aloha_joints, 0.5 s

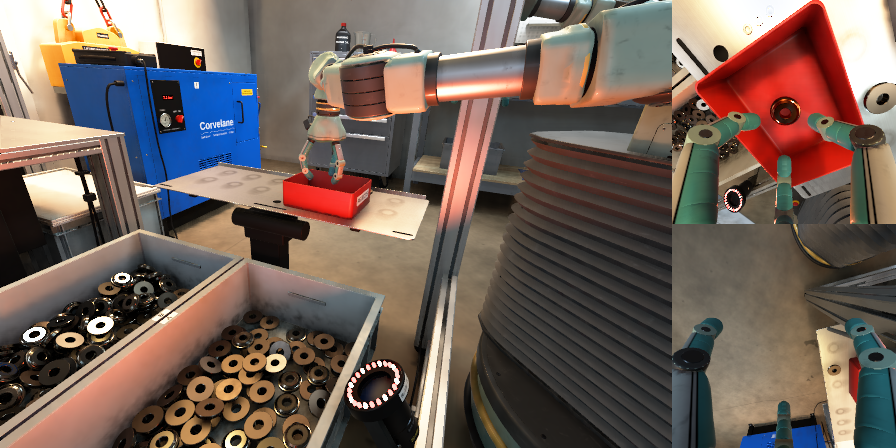R joints 109 11 -93 72 -113 119 111, 545 -29 751, 0 0 -100, 0 100 0, 142, tips 0 -82 147, 71 41 147, -71 41 147. L joints 77 47 -70 63 -142 116 -71, 587 425 558, 0 0 -100, 68 -73 0, 62, tips 0 39 147, 34 -19 146, -34 -19 147. Torso joints 6. Camera -166 730 784, 83 -38 -41, -39 -92 5
[1.342, 0.817, -1.226, 1.104, -2.470, 2.023, -1.244, 0.43, 0.000, 0.039, 0.147, 0.034, -0.019, 0.146, -0.034, -0.019, 0.147, 1.906, 0.195, -1.625, 1.262, -1.964, 2.072, 1.944, 1.00, 0.000, -0.082, 0.147, 0.071, 0.041, 0.147, -0.071, 0.041, 0.147, 0.006]

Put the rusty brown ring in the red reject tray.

[1.497, 0.821, -1.277, 1.101, -2.500, 2.189, -1.332, 0.43, 0.000, 0.038, 0.147, 0.034, -0.019, 0.146, -0.034, -0.019, 0.147, 1.907, 0.195, -1.625, 1.261, -1.964, 2.072, 1.943, 1.00, 0.000, -0.082, 0.147, 0.071, 0.041, 0.147, -0.071, 0.041, 0.147, 0.006]
